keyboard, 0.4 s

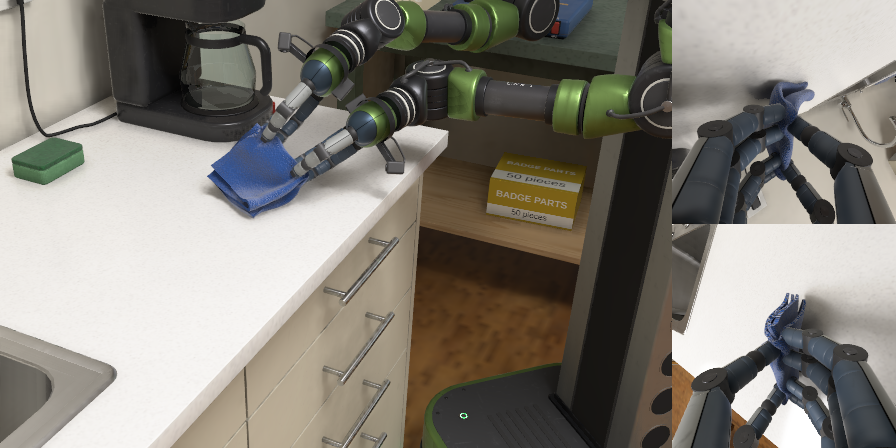R -86 500 1147, -64 69 -33, 5 47 88, 0, tips 0 -11 144, 12 6 145, -12 5 146. L -40 543 1121, -83 51 -23, -5 -47 -88, 0, tips 0 10 145, 12 -7 145, -12 -6 147. Camera 596, 1 49 87, 100 -2 0

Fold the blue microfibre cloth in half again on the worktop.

R> d1 f2 w2 L> d1 f1 w1 x1
